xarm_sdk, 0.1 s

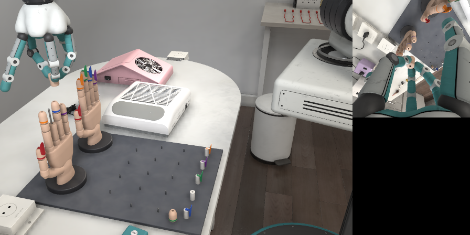R 582 425 297, -1 0 -100, -100 -5 1, 11, tips 0 -13 146, 89 -29 145, 7 11 146, -8 13 146, -96 -31 142. Camera -13 907 598, 44 -74 -50, -86 -51 -1
arm.set_servo_cartesian([581.5, 424.9, 297.3, 179.7, 0.1, -86.9])
arm.set_gripper_position(60)
arm.move_thumb(0.0, -12.7, 145.6)
arm.move_index(89.3, -28.9, 145.0)
arm.move_middle(7.2, 10.5, 145.9)
arm.move_ring(-8.1, 12.8, 146.2)
arm.move_little(-96.2, -31.3, 142.3)

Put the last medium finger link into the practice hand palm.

arm.set_servo_cartesian([583.8, 444.2, 283.9, 180.1, 0.3, -78.9])
arm.set_gripper_position(57)
arm.move_thumb(0.0, 13.7, 125.5)
arm.move_index(89.0, -28.8, 145.1)
arm.move_middle(-6.7, -10.9, 128.1)
arm.move_ring(3.9, -13.2, 126.2)
arm.move_little(-95.9, -31.1, 142.5)
